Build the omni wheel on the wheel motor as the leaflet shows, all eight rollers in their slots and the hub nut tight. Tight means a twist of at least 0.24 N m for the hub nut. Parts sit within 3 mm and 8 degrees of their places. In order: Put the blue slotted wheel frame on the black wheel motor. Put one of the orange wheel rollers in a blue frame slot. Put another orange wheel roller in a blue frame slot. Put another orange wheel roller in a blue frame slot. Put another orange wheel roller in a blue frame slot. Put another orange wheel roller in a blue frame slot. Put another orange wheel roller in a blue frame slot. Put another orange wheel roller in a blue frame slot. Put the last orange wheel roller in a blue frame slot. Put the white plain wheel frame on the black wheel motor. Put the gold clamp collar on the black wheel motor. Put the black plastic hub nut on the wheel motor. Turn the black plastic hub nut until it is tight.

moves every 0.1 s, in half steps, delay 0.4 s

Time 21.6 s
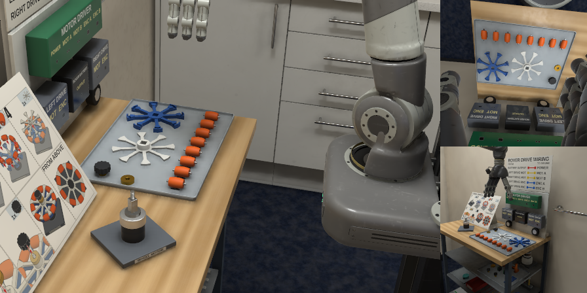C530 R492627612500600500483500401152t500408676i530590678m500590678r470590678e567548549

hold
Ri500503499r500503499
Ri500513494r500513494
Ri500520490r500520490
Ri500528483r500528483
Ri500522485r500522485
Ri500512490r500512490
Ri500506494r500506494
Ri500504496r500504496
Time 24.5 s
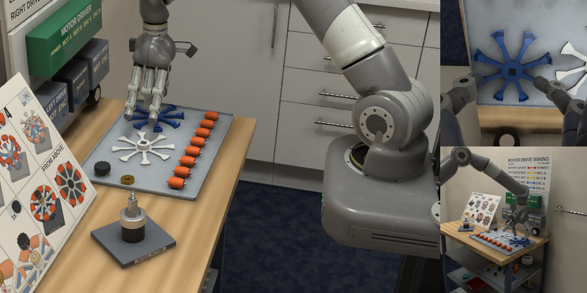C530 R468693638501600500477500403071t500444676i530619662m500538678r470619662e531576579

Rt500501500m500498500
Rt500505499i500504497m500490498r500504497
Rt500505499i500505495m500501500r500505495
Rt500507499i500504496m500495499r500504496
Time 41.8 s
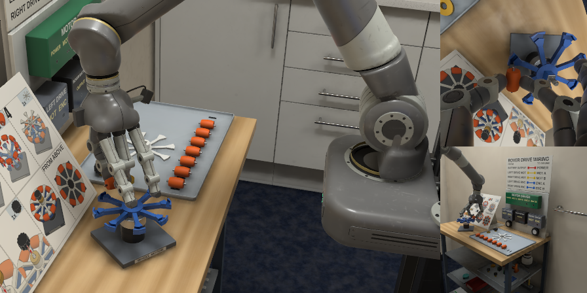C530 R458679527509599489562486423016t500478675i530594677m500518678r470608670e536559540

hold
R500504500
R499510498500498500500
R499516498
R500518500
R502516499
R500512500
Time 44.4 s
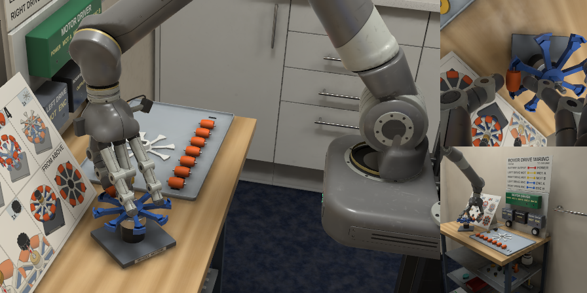C530 R458684527509599489562486423027t500474676i530612667m500524678r470614666e534560541

R500474500r500505496
R501452502r500504496
R505440511500502500500
R514442529500508500500r500504496
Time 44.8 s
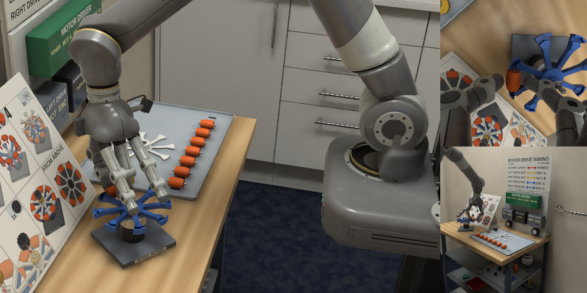C530 R458683527509599489562486423028t500473676i530624658m500525678r470620662e534560541

R524456557500514500500
R535476585500522500500
R545490605502528499500
R552498615502530499500
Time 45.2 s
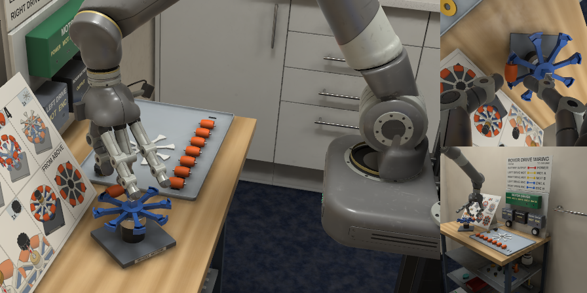C530 R459672529508599489561486422028t500473676i530625657m500525678r470621661e541556541

R552506615502530499500r500505496
R551514616503528501500
R551520616503528501500r500503497
R550526614502530499500
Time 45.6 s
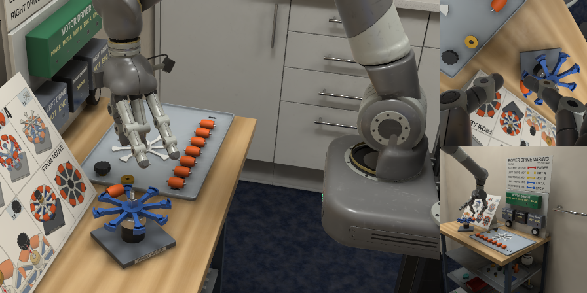C530 R467667549506599488546487412028t500473676i530624657m500525678r470621660e551552545

R550530614502530499500
R550530614504530498500
R551530613504528500500e490510529
R549530612503528501500
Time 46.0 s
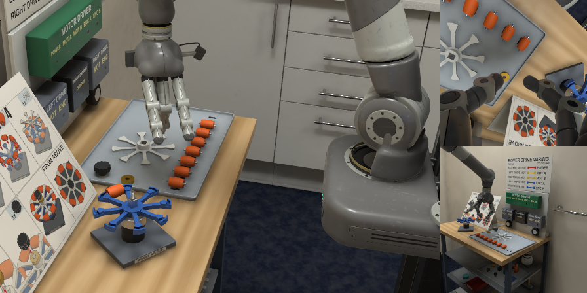C530 R479671575502599488525488404028t500473676i530624657m500525678r470625657e554551550

R549530612503530501500
R550532614504530498500
R545536600504526498500
R535540579503520501500
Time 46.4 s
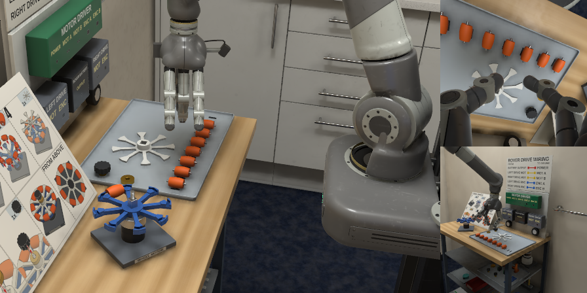C530 R488677598500599489505489401028t500473676i530624657m500525678r470625657e553553556

R522540549503512501500
R512532523502506499500
R503520505
hold
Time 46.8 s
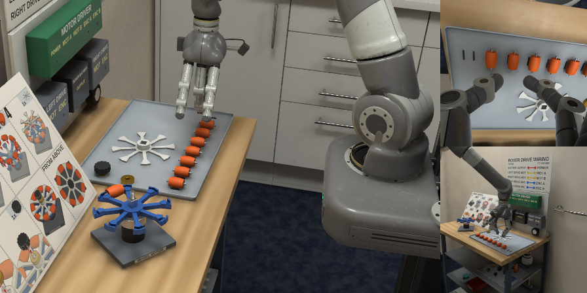C530 R500686624499600490481490402028t500473676i530624657m500525678r470625657e549559569

hold
hold
hold
R500500500
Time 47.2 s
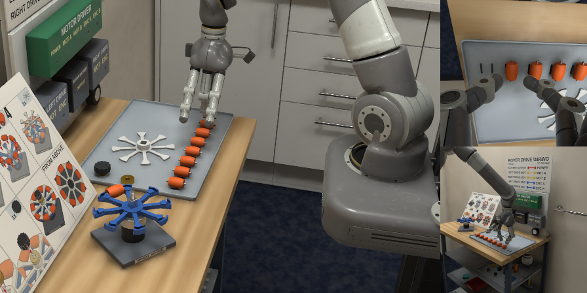C530 R502692629498600491477491403028t500473676i530624657m500525678r470625657e547561572

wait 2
R498510501
R498520501
R499528503501500502500
R501532502
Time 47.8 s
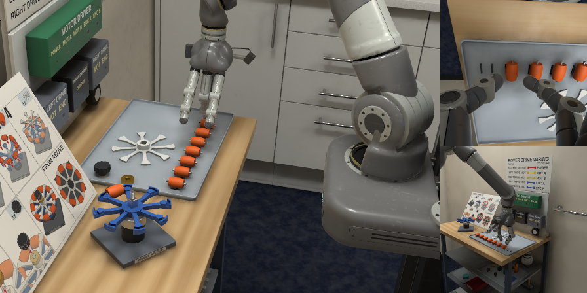C530 R502692629498600491477491403028t500473676i530624657m500525678r470625657e547561572

R500528500
R499520498
R499510498
hold
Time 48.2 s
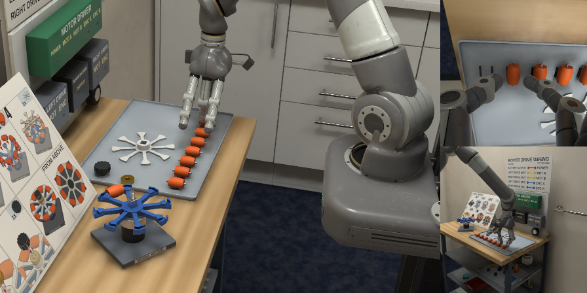C530 R502697630498600492477491403028t500473676i530624657m500525678r470625657e546563574

hold
Rm500501500
Rt500501500m500500501
Rt500505500m500496500
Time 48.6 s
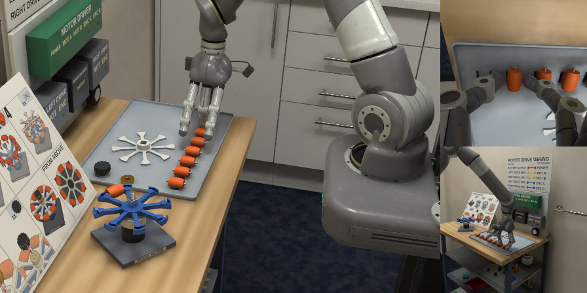C530 R502700630498600492477491403028t500473676i530624657m500524678r470625656e545564576

Rm500495500
Rt500505500m500495500
Rt500505500m500495500
Rt500501499m500498499r500499501
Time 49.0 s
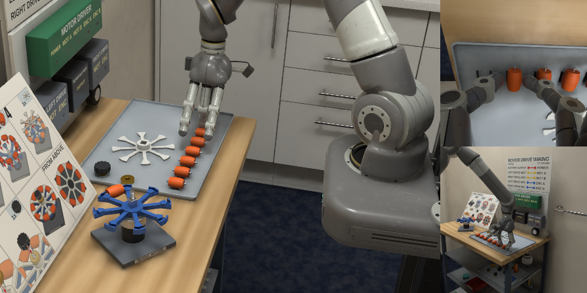C530 R502700630498600492477491403026t500474676i530624657m500523678r470625656e545564576

Rt500505498i500498501m500491496r500496503
Rt500509497i500494505m500485494r500493506
Rt500511496i500491507m500483493r500493506
R500494500i500492506r500492506
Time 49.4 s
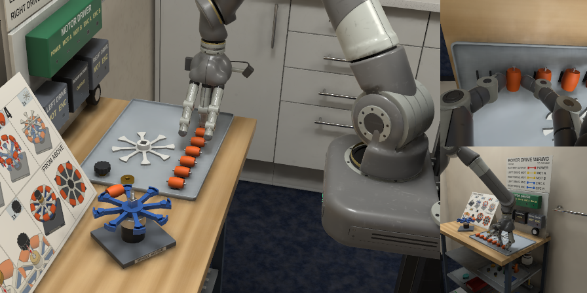C530 R502700629498600492477491403019t500478676i530624657m500520679r470625657e545564576

R500488500t500511496i500495504m500483494r500492506
R501472497i500498501r500492506
R500452496500502500500r500492505
R497438479500508500500i500500499r500492505
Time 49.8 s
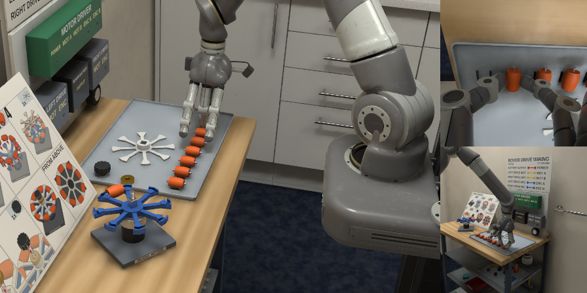C530 R502700629498600492477491403017t500478676i530613666m500518677r470618662e545564576

R493434454499516498500r500492505
R490438425499526498500i500504497r500492505
R485448398498538501500i500505497r500492504
R484454381498542501500
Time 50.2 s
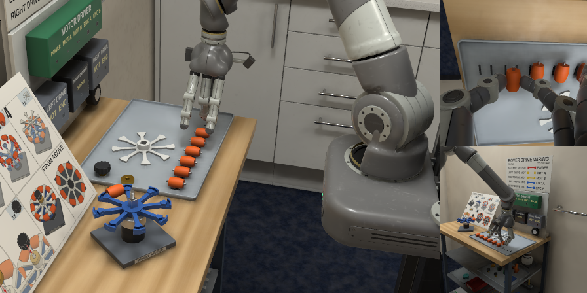C530 R501690627497600492475491404016t500478676i530604673m500518678r470607670e549560570

R482456377497542499500
R482458377496544500500r500497501
R483460379496544502500
R482466377496544502500
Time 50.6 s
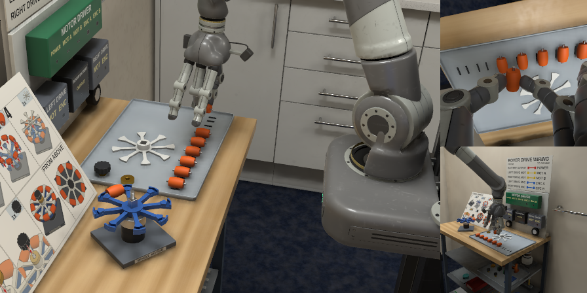C530 R498678606494600493450491414016t500478676i530605672m500518678r470598675e558551554

R480476374496544500500
R480488374496544500500
R481496376498544501500
R483498379499542503500
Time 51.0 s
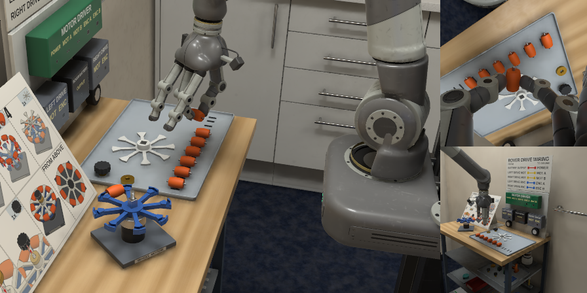C530 R494669579491599494424489436016t500478676i530608670m500518678r470595676e571546541

R483498381497542504500
R483500381496542502500
R482500382496542502500
R482502386497540504500
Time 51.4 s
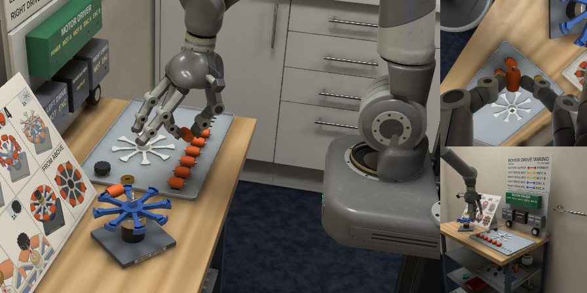C530 R490668554489599497409489461016t500478676i530608670m500518678r470595676e577545536

R484512401499536503500
R488524421498530501500
R492538453498516501500
R497546481498506501500
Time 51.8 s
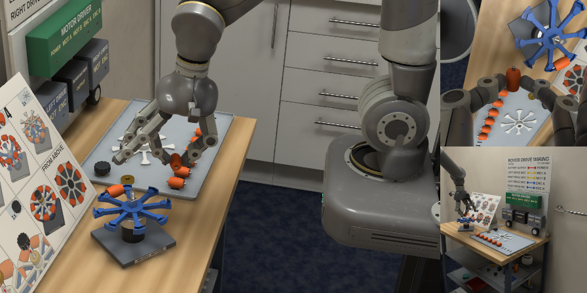C530 R486668527487599500401487493016t500478676i530608670m500518678r470595676e579545533

R500538496
R500524500
R501510502
hold
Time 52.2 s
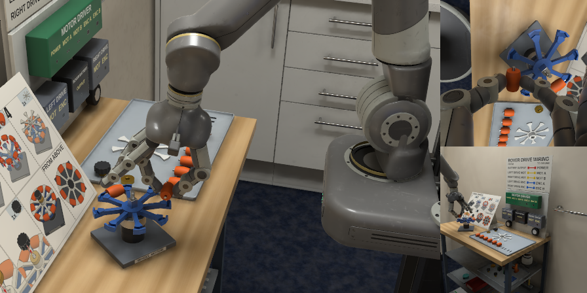C530 R484676513487599503402486511016t500478676i530608670m500518678r470595676e569546531

hold
hold
hold
hold
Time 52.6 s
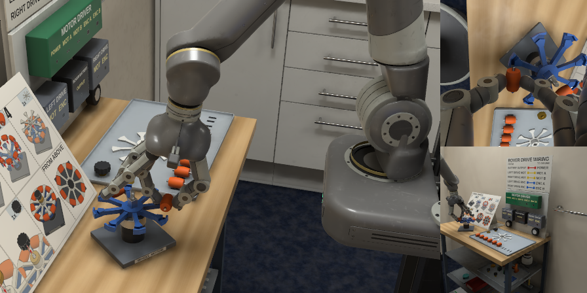C530 R484679513486599502402486511016t500478676i530608670m500518678r470595676e567546531

hold
R500504500
R498508501
R498512501
R498514501
R501514502
R500514500
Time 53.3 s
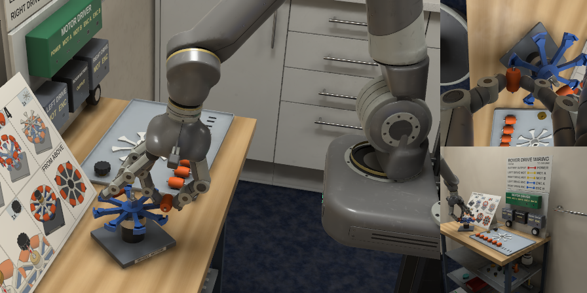C530 R484680513486599502402486511016t500478676i530608670m500518678r470595676e566547531

R500510500
R500506500
R500504500
hold
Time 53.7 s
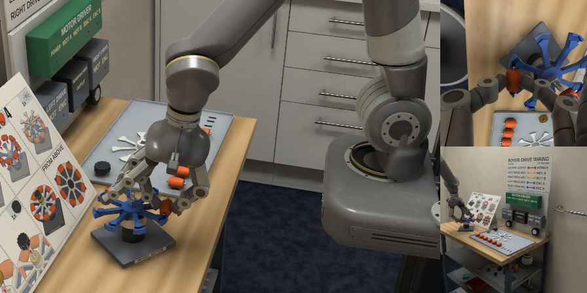C530 R484683513486599502402486511016t500478676i530608670m500518678r470595676e564547531

hold
hold
hold
Rt500506498m500492497
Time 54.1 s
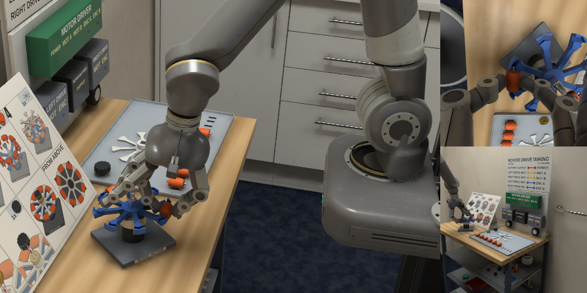C530 R484684513486599502402486511016t500478676i530608670m500518678r470595676e562547531

Rt500501500m500499500
Rt500498500m500501500
Rt500497500m500502500
Rt500496500m500503500
Rm500503500
hold
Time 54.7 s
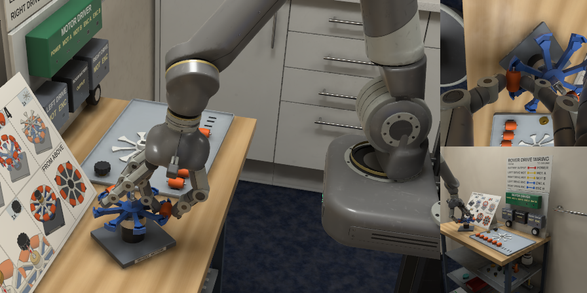C530 R484684513486599502402486511018t500478676i530608670m500519678r470595676e562547531

Ri500508494m500503500r500514493
Ri500507495r500520489
Ri500513490r500522486
Ri500510492r500515489
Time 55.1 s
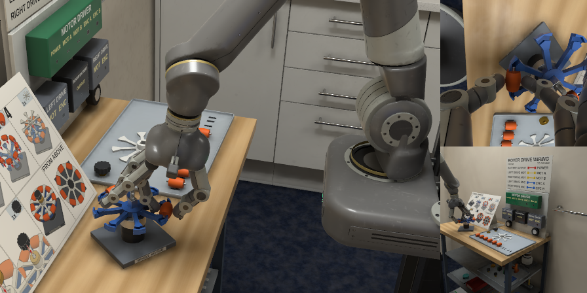C530 R484684513486599502402486511024t500474676i530608670m500522678r470595676e562547531

R500498500i500509492r500511491
R500494500i500506495
R500488500r500504497
R501470502r500502498
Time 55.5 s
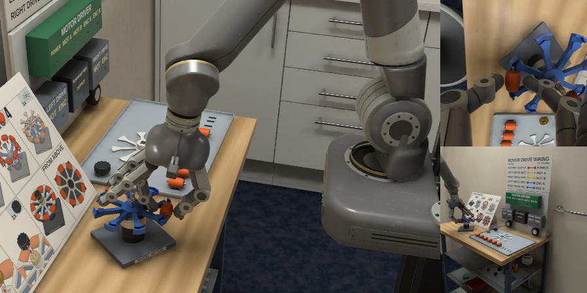C530 R484684513486599502402486511028t500474676i530617664m500525678r470615665e562547531

R501448502
R504438516500494500500
R507442541499484498500
R510458569499474498500
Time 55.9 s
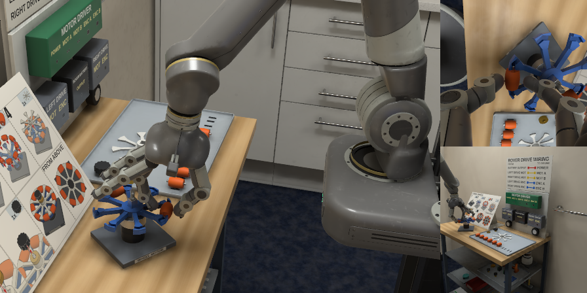C530 R484682513486599502402486511028t500474676i530624657m500525678r470624657e565547531

R513480594501464497500
R515494606501458497500
R515502611501458497500
R516506613501456497500
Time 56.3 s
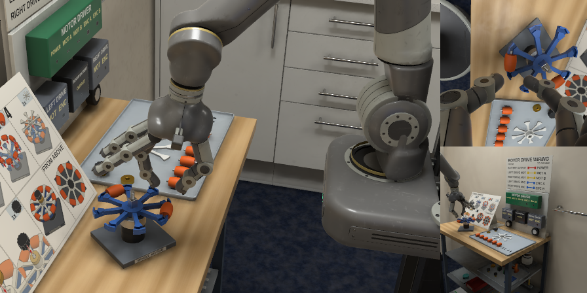C530 R485669519486599500401486502028t500474676i530625657m500525678r470624657e577545532

R516512613501454497500
R517520615504454498500
R517526616504454498500
R517530621504454498500
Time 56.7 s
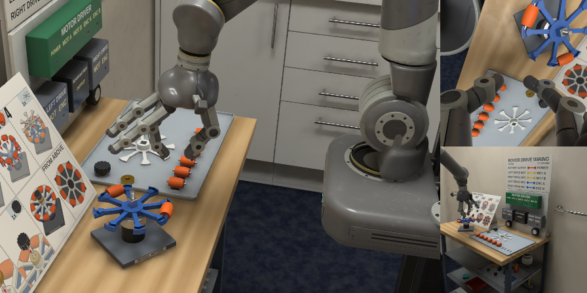C530 R488668540487599497404487475028t500474676i530625657m500525678r470624657e579545534

R517532625504452498500
R518534627504450498500
R519534629504448498500
R518534632504448498500
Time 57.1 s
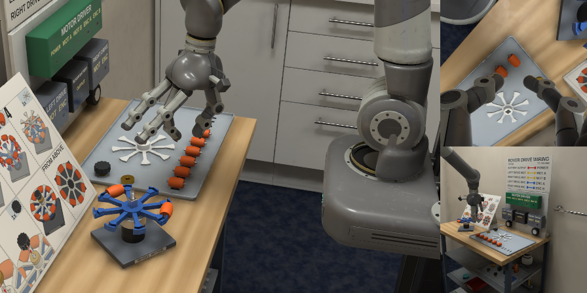C530 R492672565490599493419488443028t500474676i530625657m500525678r470624657e572545539

R517538621502452499500
R516544599502460499500
R510544571504472500500
R504536536504486500500
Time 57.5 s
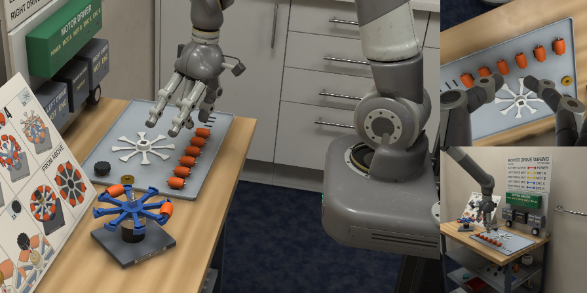C530 R496679594494599491447490416028t500474676i530625657m500525678r470624657e560550550

R501524511503494501500
R498510501
R500502500
hold
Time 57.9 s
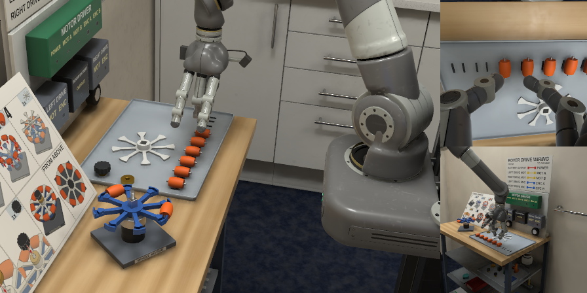C530 R499690618498600491476490403028t500474676i530625657m500525678r470624657e549558567

hold
hold
R499508498
R499518498e486508503
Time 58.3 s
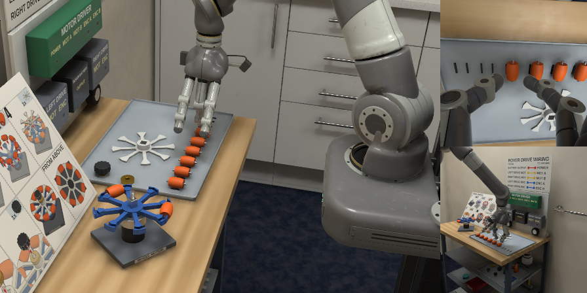C530 R499692618498600491477491403028t500474676i530625657m500525678r470624657e549558567

R500528500
R500532500
R500528500
R500520500
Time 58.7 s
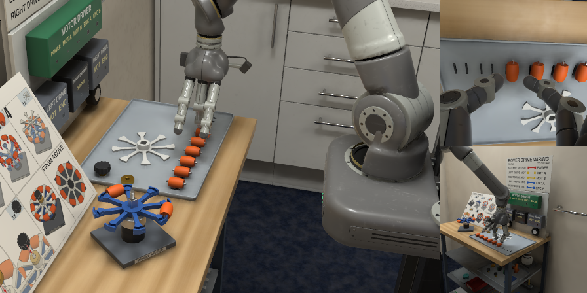C530 R499694618498600491477491403028t500474676i530625657m500525678r470624657e548559567

hold
R500502500
hold
hold
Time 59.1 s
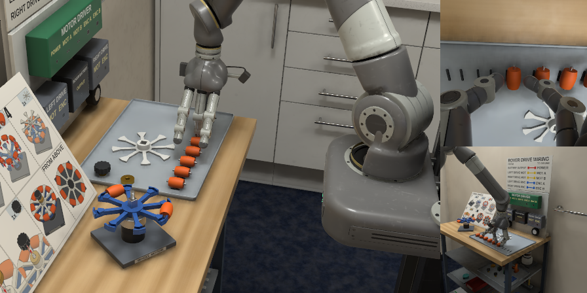C530 R499700618498600491477491403028t500474676i530625657m500525678r470624657e545561569

hold
Rt500504500m500497500
Rt500505500m500496500
Rt500505500m500495500
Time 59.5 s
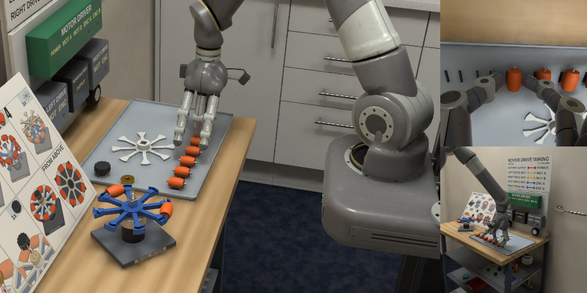C530 R499700618498600491477491403027t500474676i530625657m500524678r470624657e545562570

Rt500505500m500495500
Rt500501500m500499500
Rt500504498i500499501m500493497r500498502
Rt500508497i500495504m500486495r500495504
Rt500511496i500492507m500483493r500493506
